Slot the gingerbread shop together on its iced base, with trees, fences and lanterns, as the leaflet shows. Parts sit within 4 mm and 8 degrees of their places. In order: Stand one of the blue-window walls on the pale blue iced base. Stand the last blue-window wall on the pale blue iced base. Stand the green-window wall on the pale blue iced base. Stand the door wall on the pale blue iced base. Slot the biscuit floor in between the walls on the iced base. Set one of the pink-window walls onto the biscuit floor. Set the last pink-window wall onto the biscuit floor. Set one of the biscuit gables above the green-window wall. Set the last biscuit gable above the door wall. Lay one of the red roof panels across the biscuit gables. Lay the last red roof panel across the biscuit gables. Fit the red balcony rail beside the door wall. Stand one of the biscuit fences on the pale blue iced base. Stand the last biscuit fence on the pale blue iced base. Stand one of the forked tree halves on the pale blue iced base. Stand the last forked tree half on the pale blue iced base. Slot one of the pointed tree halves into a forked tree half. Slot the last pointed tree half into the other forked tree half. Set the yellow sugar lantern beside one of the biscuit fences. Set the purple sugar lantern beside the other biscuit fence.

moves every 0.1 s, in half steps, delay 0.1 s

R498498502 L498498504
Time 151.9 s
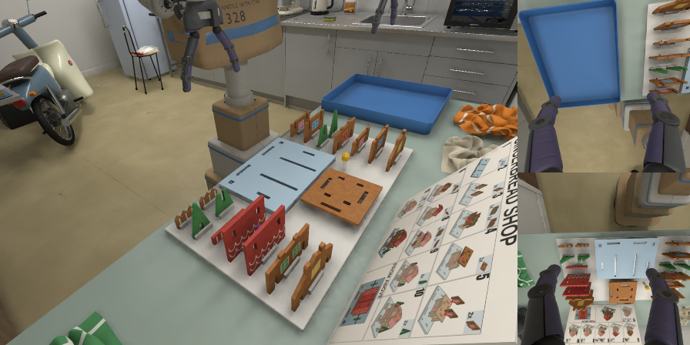C537 R473550409500600499567500574126t500426646i500574647e423461428 L605550510499600500433499425127t500575646i500426647e583476559

B501497500
B504491501
B508482502
R498498498 L496498496 B512472503
B516462504
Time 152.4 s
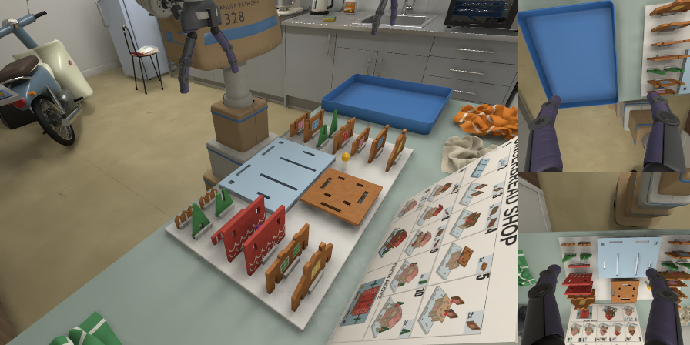C537 R472550403500600499566501575126t500426646i500574647e421461421 L604550505499600500434499425127t500575646i500426647e580476552

B519454505
B522448506
B525442506
B526439506
R498498502 B528435507
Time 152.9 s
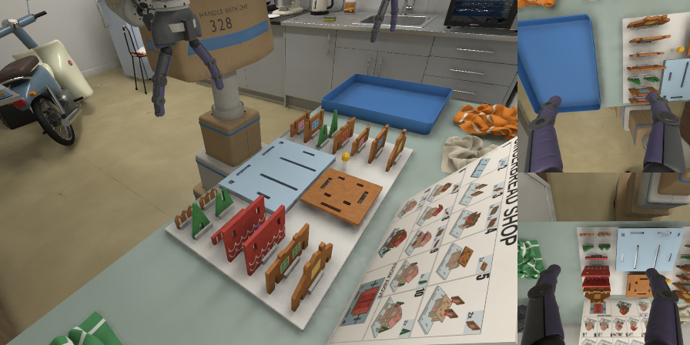C537 R465550374500600499565501576126t500426646i500574647e414461392 L594550479499600500435499424127t500575646i500426647e571476527

B528434507
B529432507
B528434507
B526438506
B524443506
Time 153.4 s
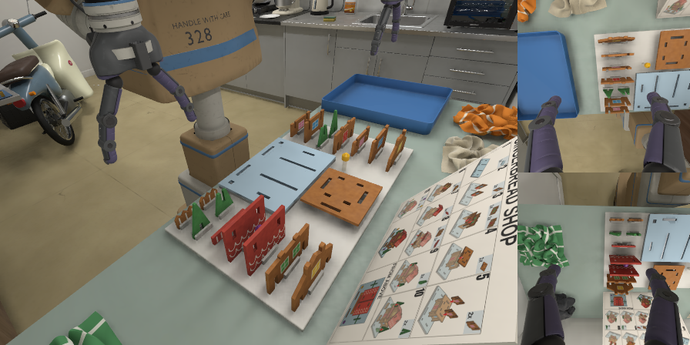C537 R457550339500600500563500578126t500426646i500574647e406461356 L584550447499600500437500422127t500575646i500426647e559476495

B522448505
B519457504
B515465504
B511473503
B507483502
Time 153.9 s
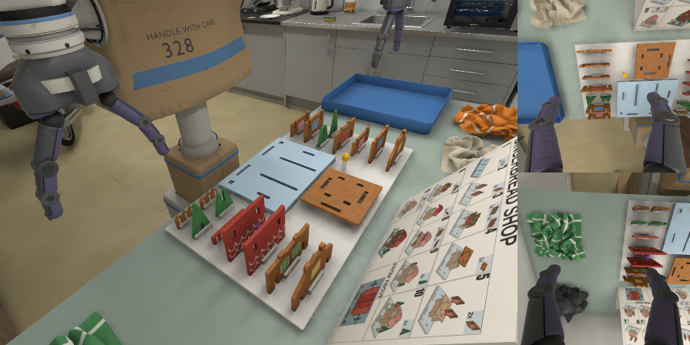C537 R453550317500600500562500579126t500426646i500574647e401461333 L578550427499600500439500421127t500575646i500426647e553476475

hold
hold
hold
L498504502500496500500t500497501i500504502
L498508498500490500500t500493503i500511504
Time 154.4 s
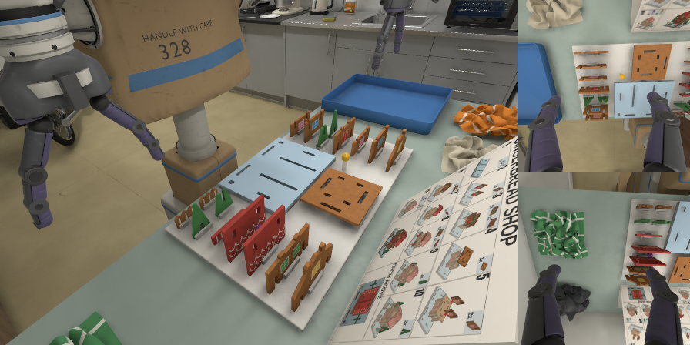C537 R453550316500600499562501579126t500426646i500574647e401461331 L578551426499600500439499421127t500574646i500426647e552476473

L502518502500480500500t500496501i500503501e502504498
L504526506500472500500t500492502i500513503
L504530510500468500500t500500498i500498497e504508502
L506534510498466500500t500494498i500504497
L506536510498466498500t500499499i500500499e510516504
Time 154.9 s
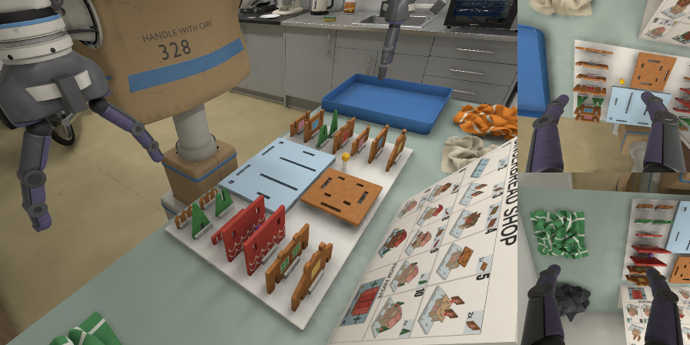C537 R453550316500600499562500579126t500426646i500574647e401461331 L579558427499600500460500408115t500567647i500435648e554478474

L506536508500466498500t500490502i500515503
L504536508500464500500t500498499i500503499
L504536508498464500500t500492499i500506498
L506536510498466500500t500494498i500503497
L506536508500464500500t500498500i500502500
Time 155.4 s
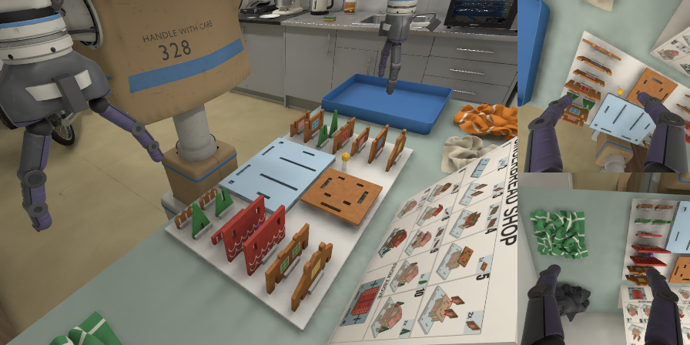C537 R453550316500600499562500579126t500426646i500574647e401461331 L581568428499600499490499401096t500557646i500445647e557484476

L506536508500464500500t500489501i500517501
L506536508500466500500t500495500i500509500
L506534508500466500500t500491499i500508499
L506532508500464498500t500494499i500503499
L504534508500464498500t500494499i500504499
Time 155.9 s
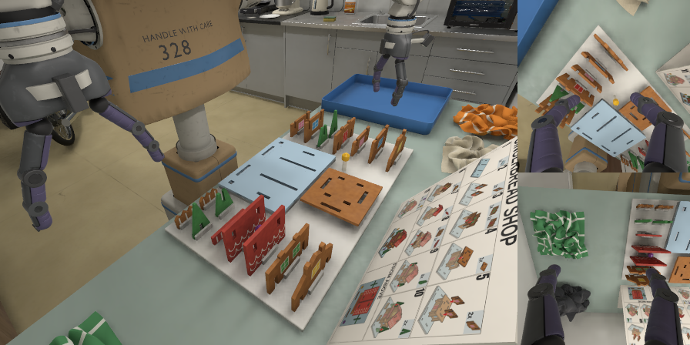C537 R453550316500600499562500579126t500426646i500574647e401461331 L582577430499600500522500402074t500547646i500456647e560491476

L504536508498464500500t500494500i500505500
L506536508498464500500t500493500i500505500
L506536508500466500500t500491500i500505500
L506536508500466498500t500495500i500505500
L504536508500466498500t500491500i500510500
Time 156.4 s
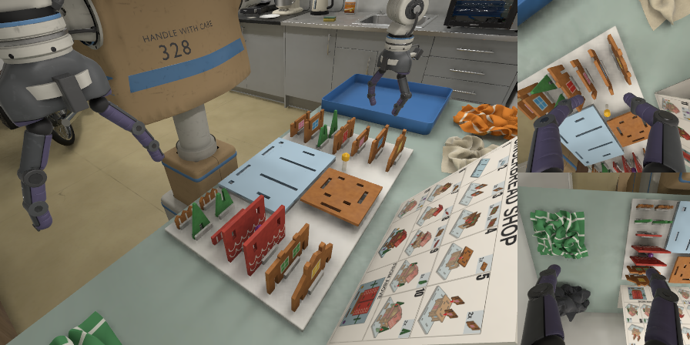C537 R453550316500600499562500579126t500426646i500574647e401461331 L584587431500600499551500414057t500536646i500463647e562499476

L506534508500466500500t500495500i500505500
L506536508500464500500t500490500i500510500
L504534506500466500500t500495500i500505500
L504530508498470498500t500495500i500505500
L502522506498478498500t500497500i500505500
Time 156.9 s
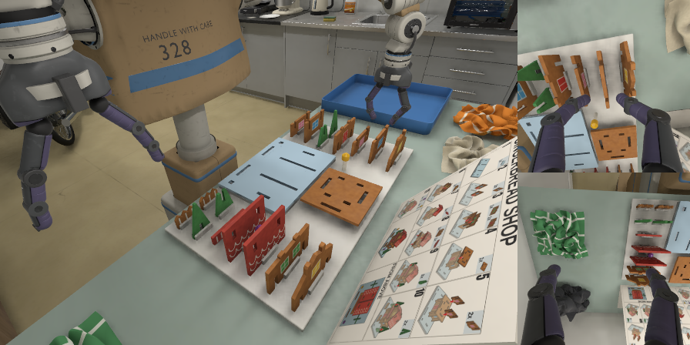C537 R453550316500600499562500579126t500426646i500574647e401461331 L586597432500600499574499433037t500526646i500473647e563506476

L500514504500484500500t500495499i500508498
L500504502500492500500t500498500i500503500
Lt500493498i500509497
Lt500501501i500499501
hold
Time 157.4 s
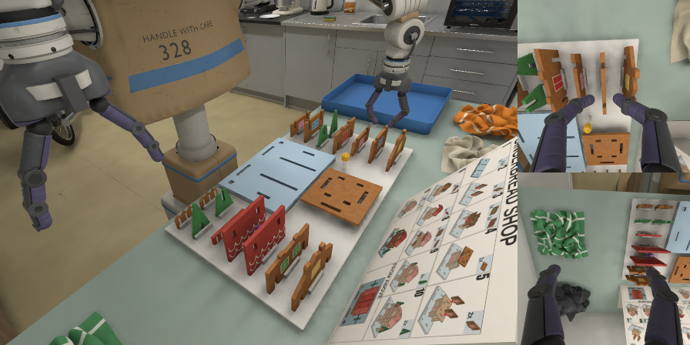C537 R453550316500600499562500579126t500426646i500574647e401461331 L586599432500600499579499439023t500520645i500481645e564507477

hold
hold
L496496502
hold
L496496502
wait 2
L498502504t500498500i500502500
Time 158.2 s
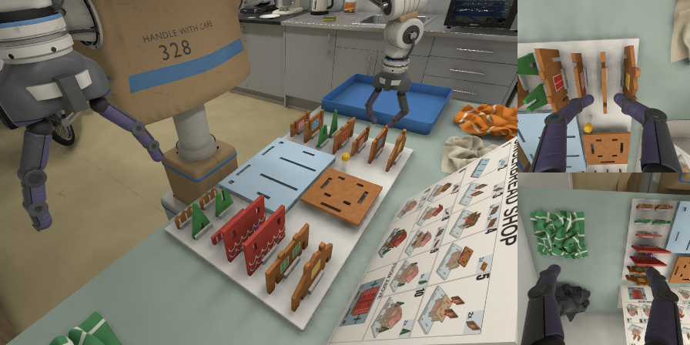C537 R453550316500600499562500579126t500426646i500574647e401461331 L586599433500600499579499439030t500523646i500477647e564507477

L500508504t500496500i500504500
L502518506t500494498i500508498
L502526506t500496500i500504500
L502530506t500494498i500507498
L500530504t500501501i500499501
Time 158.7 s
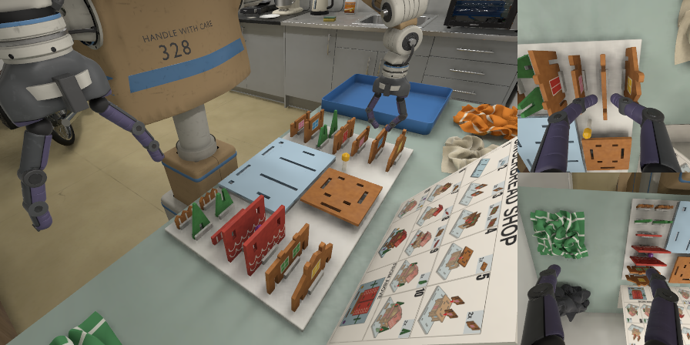C537 R453550316500600499562500579126t500426646i500574647e401461331 L587604433500600499579499439017t500517646i500484646e564510476

L498526502t500501501i500499501
L496524502t500502501
L498516502
L498510502
L498504502
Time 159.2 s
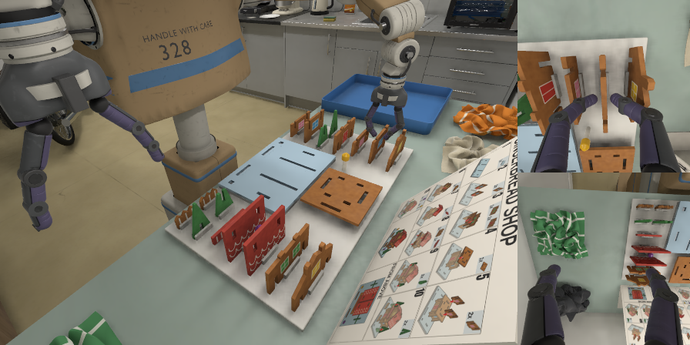C537 R453550316500600499562500579126t500426646i500574647e401461331 L587610433500600499579499439019t500518646i500483647e563514475

hold
hold
Lt500495500i500505500
hold
Lt500495500i500506500
Lt500495500i500506500
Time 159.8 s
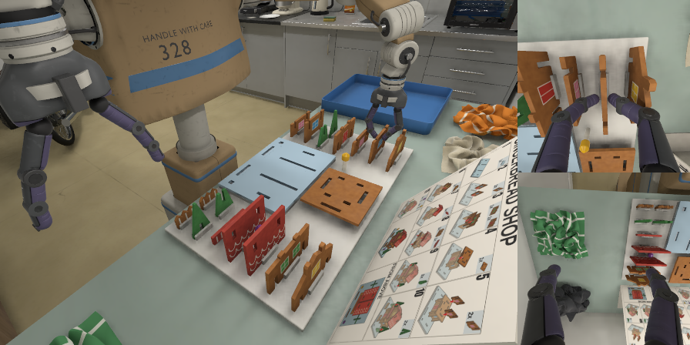C537 R453550316500600499562500579126t500426646i500574647e401461331 L587610433500600499579499439010t500513646i500487647e564514475

Lt500495500i500506500
Lt500495500i500506500
Lt500495498i500508496
Lt500487493i500521489
Lt500479488i500532480
Lt500478487i500533479
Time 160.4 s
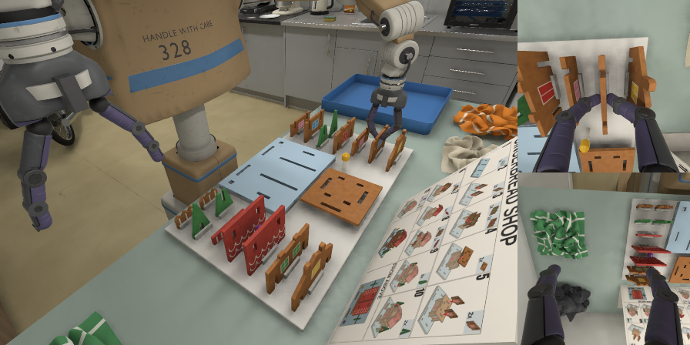C537 R453550316500600499562500579126t500426646i500574647e401461331 L587610433500600499579499439003t500510646i500491647e564514475

Lt500477488i500533479
Lt500478488
hold
hold
L498492502
L498486502
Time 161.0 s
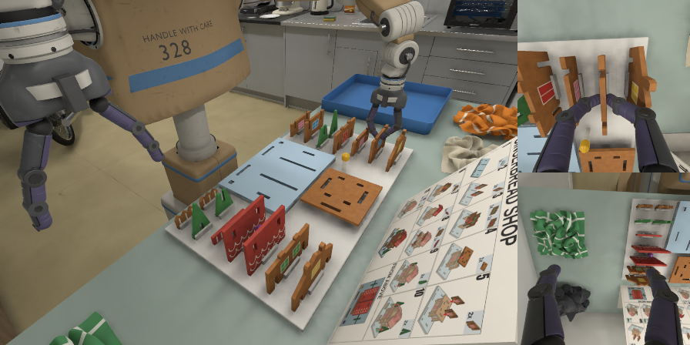C537 R453550316500600499562500579126t500426646i500574647e401461331 L587610433500600499579499439002t500509645i500491647e564514475

L498476502
L498468502
L498456502
L498444500
L494440500502498500500
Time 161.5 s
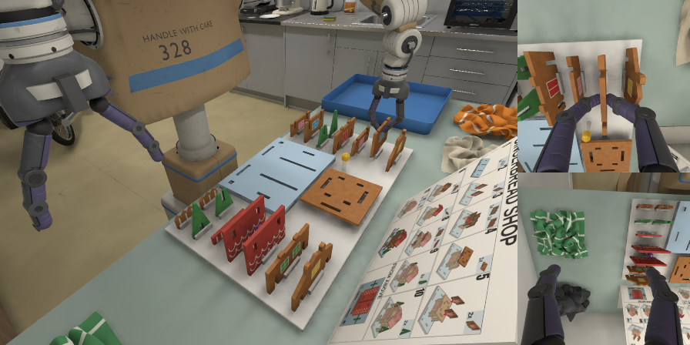C537 R453550316500600499562500579126t500426646i500574647e401461331 L587601433501600499579499439002t500509645i500491647e564509477

L488440498502494500500e496462496
L476450491500486500500
L464466485500480502500e494476490
L451480477500472502500
L445488476500466502500e495492482
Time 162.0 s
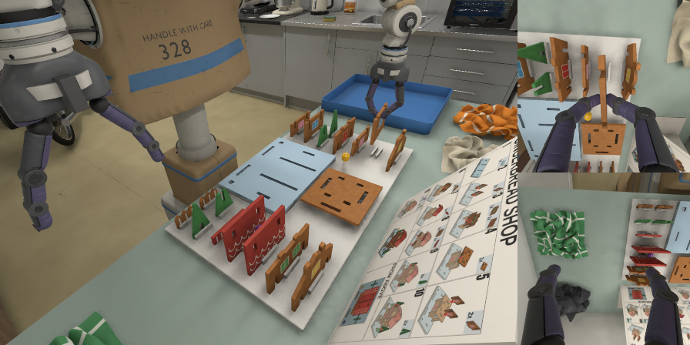C537 R453550316500600499562500579126t500426646i500574647e401461331 L580591430501600499587499451002t500509645i500491647e563502477

L441492472500464502500
L439494472500464502500e491488474
L437494474500464502500
L437490474500464500500e489486472
L439488474500464500500e489486468
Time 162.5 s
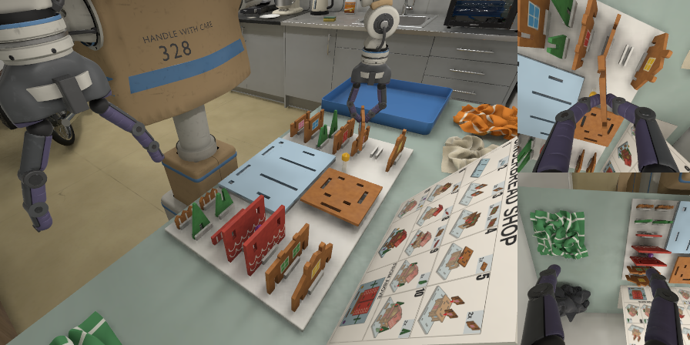C537 R453550316500600499562500579126t500426646i500574647e401461331 L565590422500600499598499481002t500509645i500491647e561499472

L441490474500466502500
L439492474500464502500
L439494472500464502500e485494466
L437496474498464502500e483488464
L437500476498464502500
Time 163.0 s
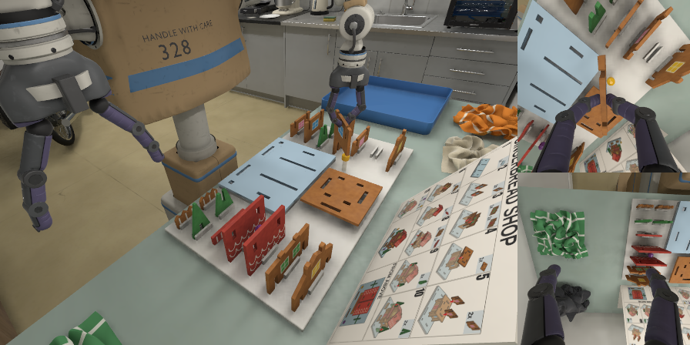C537 R453550316500600499562500579126t500426646i500574647e401461331 L549588415500600500599500512002t500509645i500491647e558497464

L435504476500464502500
L435510478500464502500
L433508478500464502500e479508459
L433510480500464502500e475498457
L435510480498466500500
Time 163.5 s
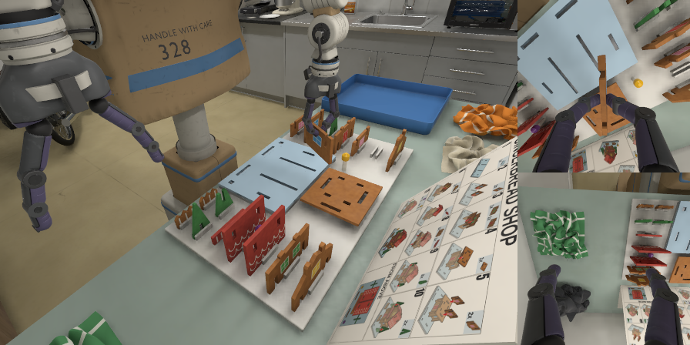C537 R453550316500600499562500579126t500426646i500574647e401461331 L533591408499600500590501543002t500509645i500491647e553498454

L433510480498464500500
L433510480500464502500
L435508478500464502500
L435510480498466502500
L439512482498468500500
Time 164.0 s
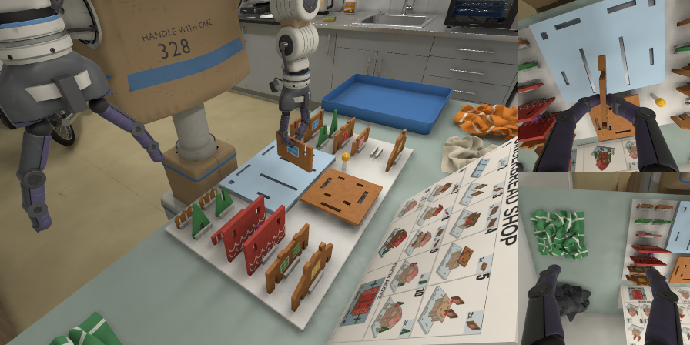C537 R453550316500600499562500579126t500426646i500574647e401460331 L516594402499600499572502569002t500509645i500491647e546503443

L452518487500474500500
L466524491500482502500
L480532495498490502500e484522484
L492534498498496500500
L500526504
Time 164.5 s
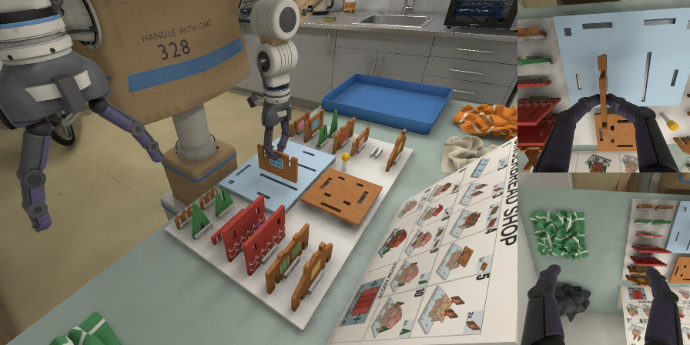C537 R453550316500600499562500579126t500426646i500574647e401461331 L508601399499600499562502579002t500509645i500491647e541508437

L500516504
hold
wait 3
L500498504
hold
hold
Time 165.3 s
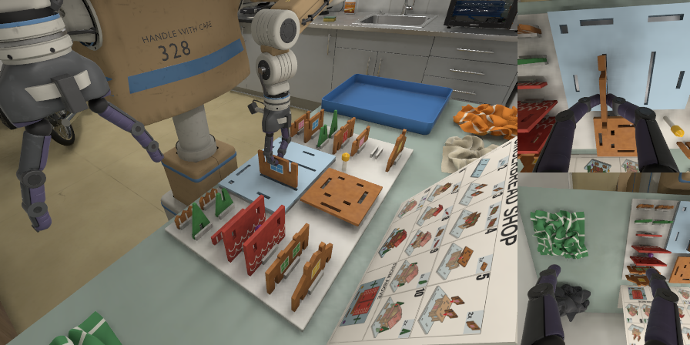C537 R453550316500600499562500579126t500426646i500574647e401461331 L508604399499600498562502579002t500509645i500491647e541510437

L498498502
hold
L500500504
L500502506
L500504506
L502504506498498502500
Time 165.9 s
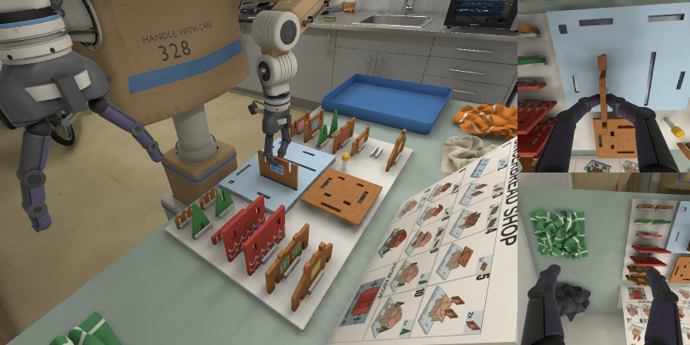C537 R453550316500600499562500579126t500426646i500574647e401461331 L508605399499600499562502579002t500509645i500491647e541511437

Li500534478
L502500504
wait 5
L500498504
hold
L500498504
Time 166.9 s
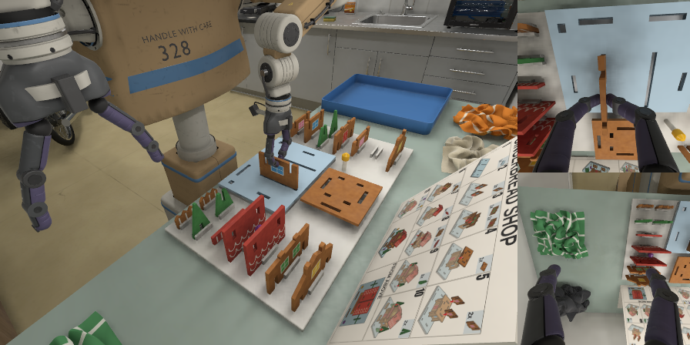C537 R453550316500600499562500579126t500426646i500574647e401461331 L508606399498600498561503579002t500509645i500491647e542511438

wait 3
L498498502
hold
L498498502500502500500
hold
hold
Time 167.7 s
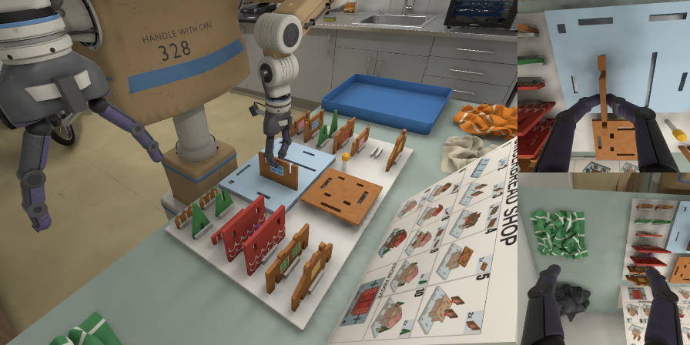C537 R453550316500600499562500579126t500426646i500574647e401461331 L508606399498600498562503579002t500509645i500491647e541512438

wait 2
L498496502
L498498502
L498500502
L498502504
L500502504
hold
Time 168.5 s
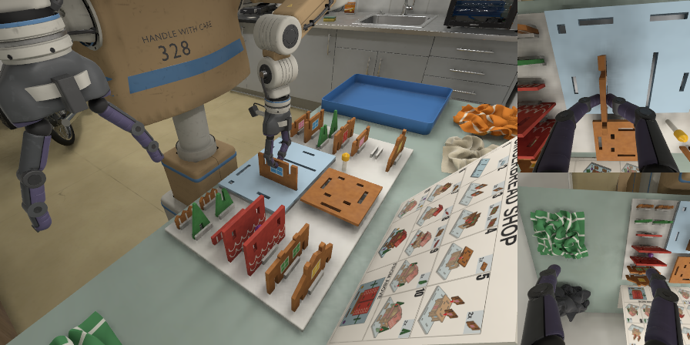C537 R453550316500600499562500579126t500426646i500574647e401461331 L508606399498600498562503579002t500509645i500491647e541512437

L500500504
hold
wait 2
L500500502
hold
L498502502
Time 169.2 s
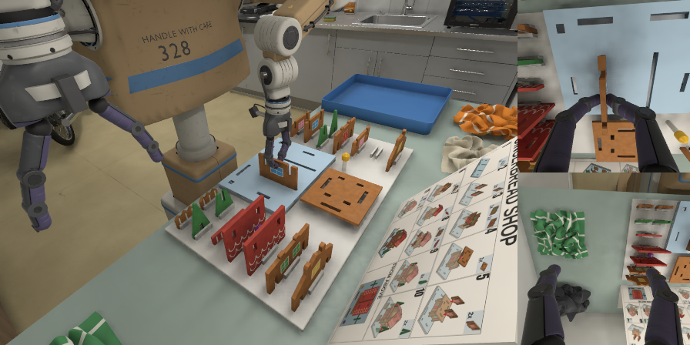C537 R453550316500600499562500579126t500426646i500574647e401461331 L508607399498600498562503579002t500509645i500491647e541513437

L498502504
L500504504
L500502504
L500502502
hold
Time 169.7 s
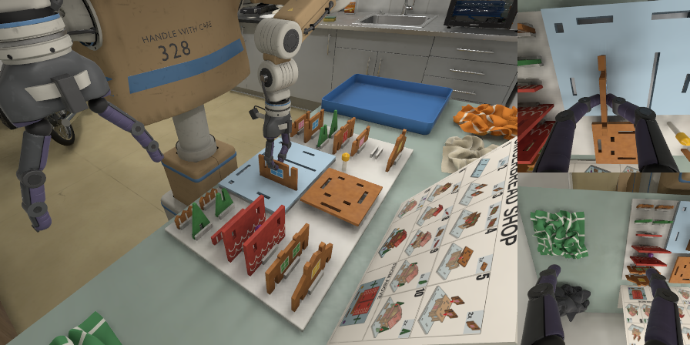C537 R453550316500600499562500579126t500426646i500574647e401461331 L508608399498600498562503579002t500509645i500491646e541513437

L500502502
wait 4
Lt500489495i500519491
Lt500499500i500501500
Lt500502500i500498500
Lt500504500i500496500
Lt500508500i500492500
Lt500509500i500492500
